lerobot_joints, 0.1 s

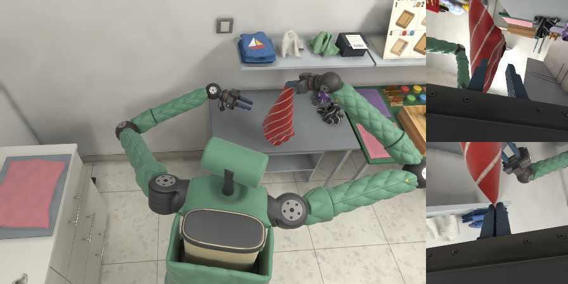R joints 112 70 -79 126 -73 56 -171, 637 -219 1156, 49 65 -57, -80 60 0, 2. L joints 66 39 -63 110 131 -44 -54, 696 -62 930, -16 -97 -18, 99 -17 0, 32. Torso joints 455. Base. Camera -488 7 2120, 61 6 -79, 14 -99 3
{"right_j1.pos": 111.7, "right_j2.pos": 70.3, "right_j3.pos": -78.8, "right_j4.pos": 125.6, "right_j5.pos": -72.5, "right_j6.pos": 55.9, "right_j7.pos": -171.5, "right_grip.pos": 2, "left_j1.pos": 66.0, "left_j2.pos": 39.1, "left_j3.pos": -62.9, "left_j4.pos": 109.7, "left_j5.pos": 130.9, "left_j6.pos": -44.0, "left_j7.pos": -53.6, "left_grip.pos": 29, "t1.pos": 454.5, "forward.pos": 0.0, "left.pos": 0.0, "turn_left.pos": 0.0}

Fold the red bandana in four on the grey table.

{"right_j1.pos": 102.3, "right_j2.pos": 69.3, "right_j3.pos": -68.1, "right_j4.pos": 125.3, "right_j5.pos": -73.6, "right_j6.pos": 59.4, "right_j7.pos": -171.9, "right_grip.pos": 0, "left_j1.pos": 66.0, "left_j2.pos": 39.1, "left_j3.pos": -62.9, "left_j4.pos": 109.6, "left_j5.pos": 130.9, "left_j6.pos": -44.1, "left_j7.pos": -53.6, "left_grip.pos": 29, "t1.pos": 453.6, "forward.pos": 0.0, "left.pos": 0.0, "turn_left.pos": 0.0}
